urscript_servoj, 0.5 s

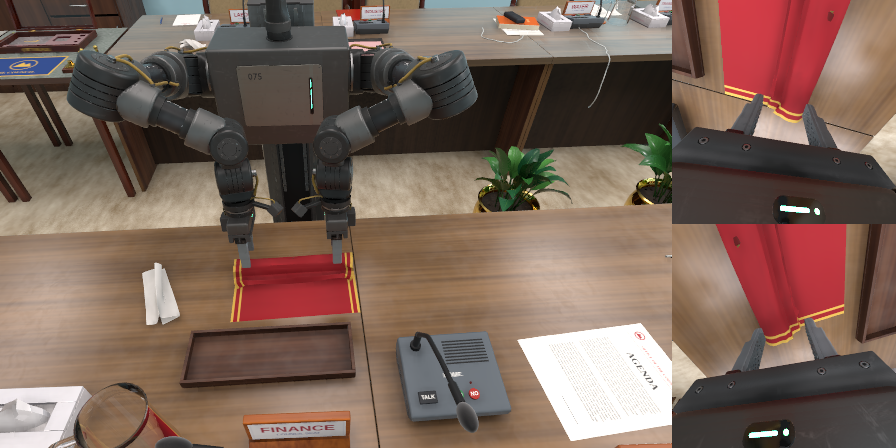R joints 112 9 -120 116 -59 0 103, 476 -86 841, 17 1 -99, 99 2 17, 56. L joints 110 15 -118 119 -63 -2 -78, 470 128 839, 15 0 -99, -99 -3 -15, 56. Torso joints 626. Base. Camera 1151 100 1557, -73 3 -68, 4 100 0
servoj([1.9595, 0.1515, -2.0882, 2.0195, -1.0354, -0.0070, 1.7908]) # right
rq_move(125) # right
servoj([1.9282, 0.2695, -2.0545, 2.0814, -1.1071, -0.0273, -1.3595]) # left
rq_move(125) # left
set_torso([0.626])
set_base([0.000, 0.000, 0.0000])

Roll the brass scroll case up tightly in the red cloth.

servoj([1.9624, 0.1461, -2.0870, 2.0559, -1.0409, -0.0494, 1.8283]) # right
servoj([1.9273, 0.2667, -2.0549, 2.1203, -1.1106, -0.0774, -1.3208]) # left
set_base([0.000, 0.000, 0.0004])
